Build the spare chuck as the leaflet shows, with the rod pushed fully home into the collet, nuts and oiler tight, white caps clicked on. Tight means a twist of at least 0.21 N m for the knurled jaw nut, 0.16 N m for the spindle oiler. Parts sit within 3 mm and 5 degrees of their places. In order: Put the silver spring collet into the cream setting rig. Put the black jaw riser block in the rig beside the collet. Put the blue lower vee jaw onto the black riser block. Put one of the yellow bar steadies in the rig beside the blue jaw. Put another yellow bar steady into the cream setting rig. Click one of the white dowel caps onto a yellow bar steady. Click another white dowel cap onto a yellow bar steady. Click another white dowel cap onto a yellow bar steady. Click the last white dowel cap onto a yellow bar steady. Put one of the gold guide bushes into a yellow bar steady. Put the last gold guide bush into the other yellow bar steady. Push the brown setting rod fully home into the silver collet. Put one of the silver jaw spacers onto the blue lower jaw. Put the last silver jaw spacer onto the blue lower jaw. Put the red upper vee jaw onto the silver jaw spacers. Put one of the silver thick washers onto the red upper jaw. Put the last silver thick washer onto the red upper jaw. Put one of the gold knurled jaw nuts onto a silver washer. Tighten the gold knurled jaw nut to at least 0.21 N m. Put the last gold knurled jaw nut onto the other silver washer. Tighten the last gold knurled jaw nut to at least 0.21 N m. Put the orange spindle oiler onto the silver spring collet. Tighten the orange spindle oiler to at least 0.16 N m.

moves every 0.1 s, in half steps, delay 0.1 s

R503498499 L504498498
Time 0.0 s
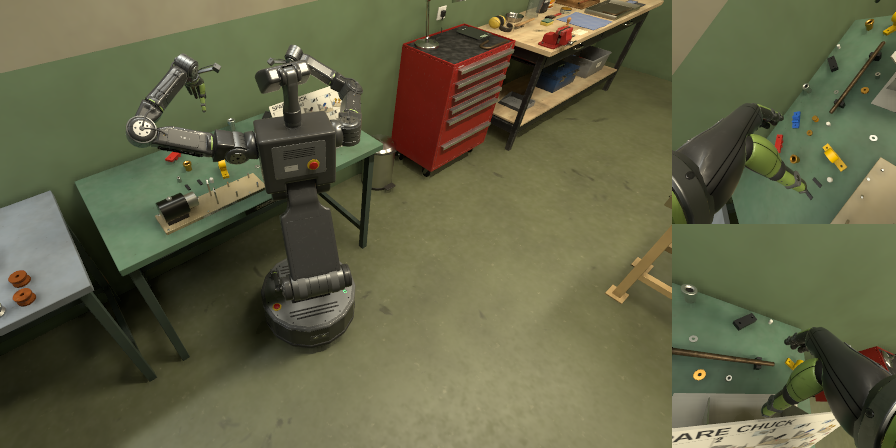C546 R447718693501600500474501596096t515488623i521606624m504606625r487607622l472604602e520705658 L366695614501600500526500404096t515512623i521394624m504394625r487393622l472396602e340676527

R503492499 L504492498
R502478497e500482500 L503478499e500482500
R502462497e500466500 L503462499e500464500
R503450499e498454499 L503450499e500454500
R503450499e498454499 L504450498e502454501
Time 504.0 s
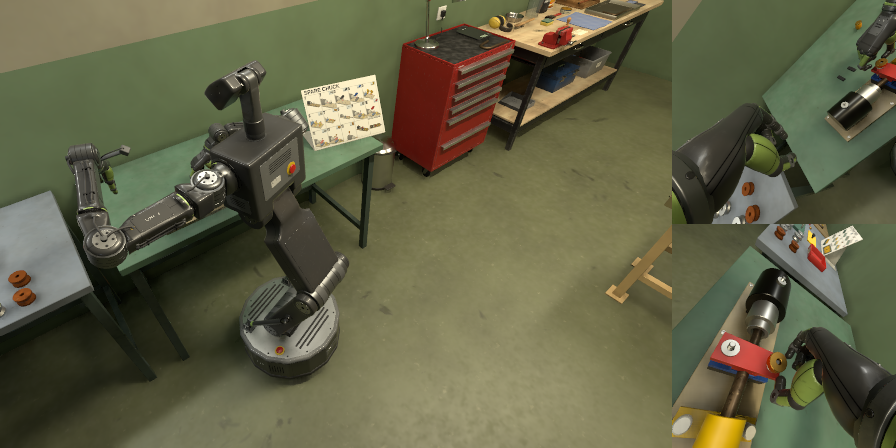C546 R361765573501600501412501453018t516523607i517570608m506544574r490540566l479540559e440734628 L315710496500600500548500412014t515473624i515433625m506457574r490460566l479461559e356687410

R537498449499496503500
R545498473
R523498519500498500500t502502499
R489498556t500500499
R466498553500498500500
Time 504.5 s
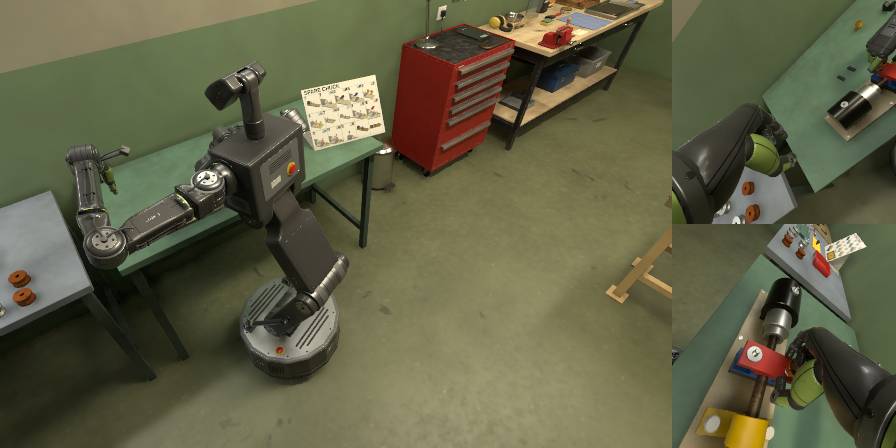C546 R366765571500600500413500450019t517524606i517573608m506544574r490540566l479540559e444734629 L316710496500600500548500412014t515473624i515433625m506457574r490460566l479461559e356687409

R461500524502498499500
R482500478
R517498443500498500500
R541496447501498502500
R546496475498496501500
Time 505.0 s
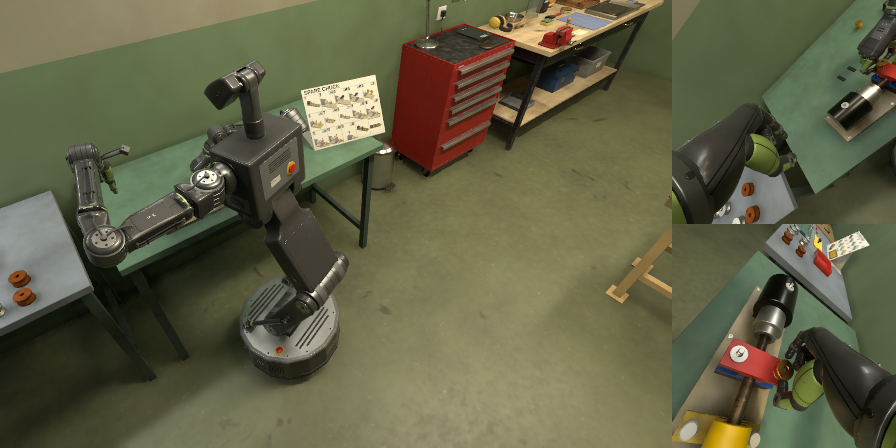C546 R365765567500600500414500448019t516522607i517570608m506544574r490540566l479540559e441735627 L316710497500600500548500412014t515473624i515433625m506457574r490460566l479461559e356687410

R522500522500498500500t502502500
R486500555500498500500
R463498550500498500500
R459498525500498500500t499500500
R484498477
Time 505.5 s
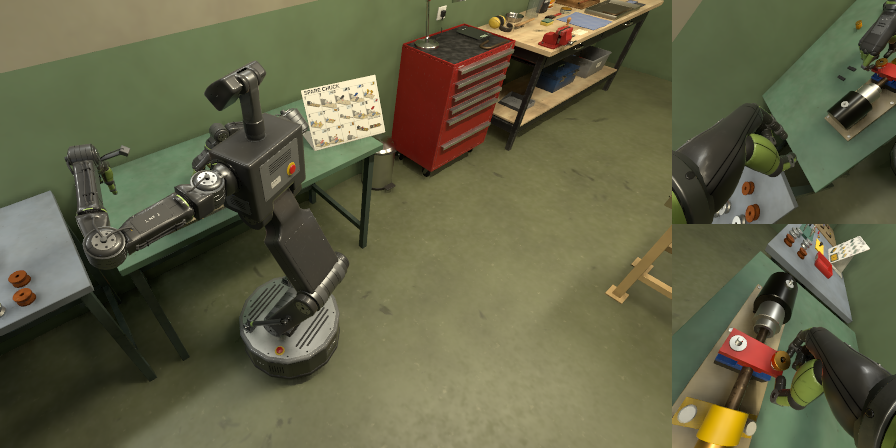C546 R361765574500600501416501446017t517524606i517570608m506544574r490540566l479540559e442733629 L315710496500600500548500412014t515473624i515433625m506457574r490460566l479461559e355687410

R520498444500498500500
R542498449501498502500t501500500
R548498475498496501500
R521498520t504502499
R484498554500498500500t501500500
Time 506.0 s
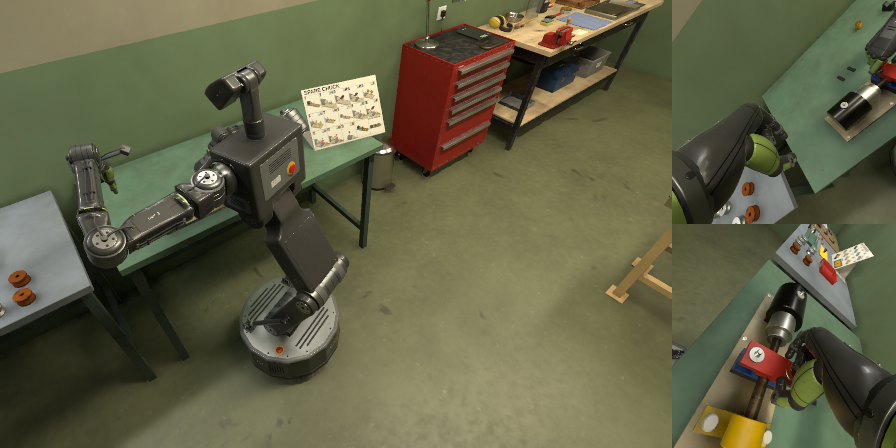C546 R368765569500600501417500444018t517524606i517570608m506544574r490540566l479540559e444734629 L316709496500600500548500412014t515473624i515433625m506457574r490460566l479461559e356687409

R462498549500498500500
R458498523t499500500
R484498477500498500500
R521498445
R544498453501498502500
